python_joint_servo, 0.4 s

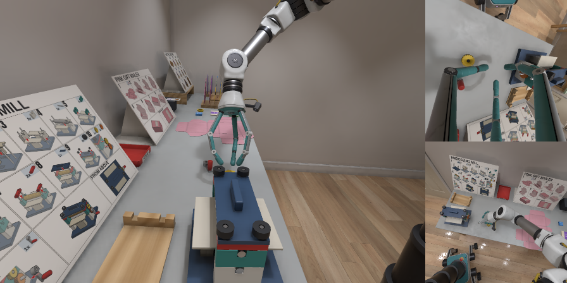R joints 44 88 -87 99 -58 37 112, 375 -367 76, 17 47 -87, 59 66 47, 43, tips 0 -28 199, 24 14 199, -24 14 199. Torso joints 466. Base. Camera 633 127 364, -34 -86 -38, -93 35 5
arm.servo_j([0.768, 1.542, -1.527, 1.729, -1.018, 0.649, 1.956])
arm.gripper.move(0.043)
arm.move_thumb(0.000, -0.028, 0.199)
arm.move_index(0.024, 0.014, 0.199)
arm.move_middle(-0.024, 0.014, 0.199)
torso.move(0.466)
base.move(0.000, 0.000, 0.000)

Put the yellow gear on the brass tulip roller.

arm.servo_j([0.892, 1.496, -1.439, 1.842, -1.666, 0.969, 2.408])
arm.move_thumb(0.000, -0.027, 0.199)
arm.move_middle(-0.025, 0.014, 0.200)
